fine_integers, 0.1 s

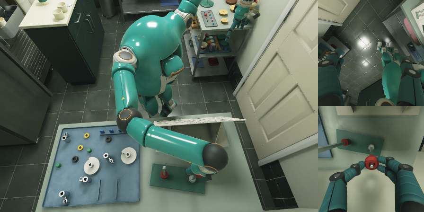R 569 -373 245, 0 0 -100, 67 74 0, 27, tips 0 -22 145, 12 22 146, -12 22 146. L 300 321 360, 0 0 -100, 0 -100 0, 126, tips 0 75 145, 12 -74 147, -12 -74 147. Base. Camera 540 -544 939, -36 37 -86, 75 66 -3
56932,-37263,24507,11266,29288,-9,2695,0,-2214,14544,1152,2206,14604,-1151,2175,14606,30001,32071,36013,31404,-42,50,12610,0,7513,14545,1152,-7408,14653,-1152,-7408,14653,0,0,0

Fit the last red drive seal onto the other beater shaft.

56932,-37262,23960,11263,29289,-9,1243,0,-918,14135,1151,1201,14303,-1152,1274,14315,30001,32071,36011,31405,-41,49,12610,0,7513,14545,1152,-7408,14653,-1151,-7408,14653,-18,-20,-3
